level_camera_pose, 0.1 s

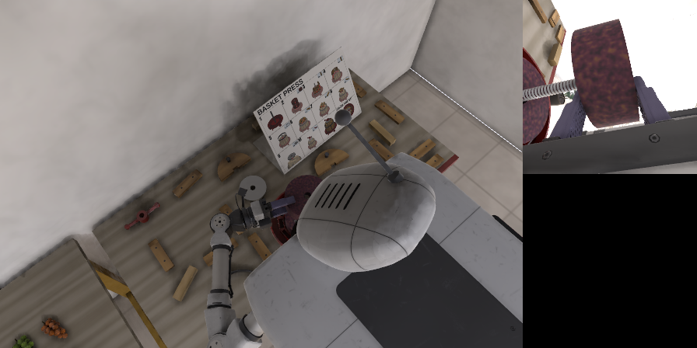R 2 1187 474, 96 -1 30, 0 -100 0, 54. Base. Camera 2147, -7 90 44, 100 8 0
R501797368596499530500400500054 B500500500

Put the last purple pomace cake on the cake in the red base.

R501807368595500530500400500044
